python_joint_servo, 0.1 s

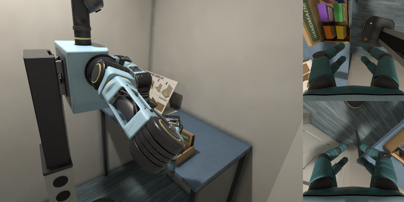R joints -22 77 -15 133 49 -73 4, 289 -318 895, 5 -5 -100, 70 71 0, 28, tips 19 -22 131, 19 22 131, -19 22 131, -19 -22 131. L joints 74 10 -93 111 69 -92 112, 320 -44 995, 8 2 -100, -98 -19 -8, 38, tips 19 27 131, 19 -27 131, -19 -27 131, -19 27 131. Torso joints 810. Base. Camera -121 -760 1457, 51 76 -39, 84 -54 6
right.servo_j([-0.392, 1.338, -0.266, 2.320, 0.860, -1.276, 0.063])
right.gripper.move(0.028)
right.move_thumb(0.019, -0.022, 0.131)
right.move_index(0.019, 0.022, 0.131)
right.move_middle(-0.019, 0.022, 0.131)
right.move_ring(-0.019, -0.022, 0.131)
left.servo_j([1.295, 0.182, -1.623, 1.945, 1.203, -1.606, 1.956])
left.gripper.move(0.038)
left.move_thumb(0.019, 0.027, 0.131)
left.move_index(0.019, -0.027, 0.131)
left.move_middle(-0.019, -0.027, 0.131)
left.move_ring(-0.019, 0.027, 0.131)
torso.move(0.810)
base.move(0.000, 0.000, 0.000)

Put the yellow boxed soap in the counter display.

finish()
